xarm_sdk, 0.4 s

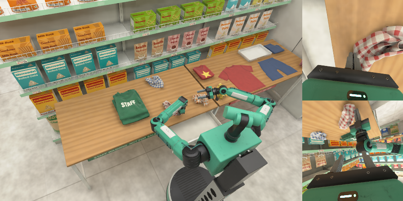R 583 -200 1070, 45 79 -41, -87 49 0, 60. L 606 -49 827, 3 0 -100, 99 -17 3, 2. Base. Camera -235 720 2359, 56 -30 -77, -43 -90 4
right.set_servo_cartesian([583.1, -200.1, 1070.1, 179.4, 65.5, -120.1])
right.set_gripper_position(461)
left.set_servo_cartesian([606.3, -48.9, 827.3, 178.2, -0.1, 80.4])
left.set_gripper_position(16)
base.move(0.0, 0.0, 0.0)

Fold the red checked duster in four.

right.set_servo_cartesian([582.6, -200.1, 1070.4, 179.5, 65.5, -120.0])
left.set_servo_cartesian([628.9, -34.2, 900.3, 177.7, 0.1, 80.5])
left.set_gripper_position(28)
base.move(-0.1, -0.1, 0.0)
